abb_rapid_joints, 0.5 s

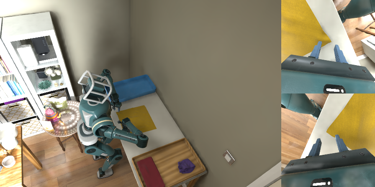R joints 92 42 -121 140 -112 71 -35, 253 -148 812, -1 -1 -100, 70 72 -2, 47. L joints 72 55 -104 142 -121 80 -42, 254 171 806, 3 -2 -100, -73 69 -4, 42. Torso joints 356. Base. Camera -37 -1085 2451, 27 62 -73, 93 -36 4
T_ROB_R: MoveAbsJ [91.6,41.9,-120.5,139.6,-111.7,71.1,-34.8], vmax, fine, tool0;
T_ROB_R: g_MoveTo 47.2;
T_ROB_L: MoveAbsJ [72.4,55.0,-103.7,142.3,-120.5,80.1,-42.4], vmax, fine, tool0;
T_ROB_L: g_MoveTo 42.1;
Set_torso [355.9];
Set_base [0.0,0.0,0.0];

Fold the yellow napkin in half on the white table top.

T_ROB_R: MoveAbsJ [86.0,40.3,-123.7,138.5,-122.6,68.3,-29.3], vmax, fine, tool0;
T_ROB_R: g_MoveTo 42.2;
T_ROB_L: MoveAbsJ [68.6,54.1,-106.2,139.2,-125.4,77.4,-43.1], vmax, fine, tool0;
Set_torso [357.1];
Set_base [0.0,-0.1,0.0];
